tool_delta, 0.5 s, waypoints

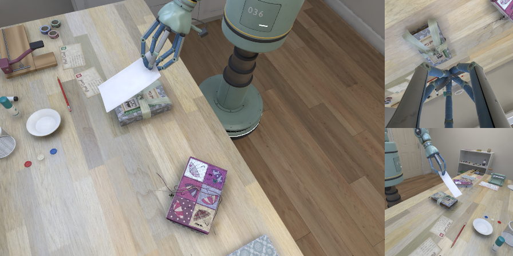R -74 609 564, -43 84 -33, -66 -55 -51, 2, tips 0 -5 189, 10 -3 190, 5 6 190, -6 8 190, -7 -2 190. Camera 1574, 7 86 50, 100 -8 0

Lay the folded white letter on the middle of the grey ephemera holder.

R477428563484500499498t500508497i485505493m492490494r508489494l514504493
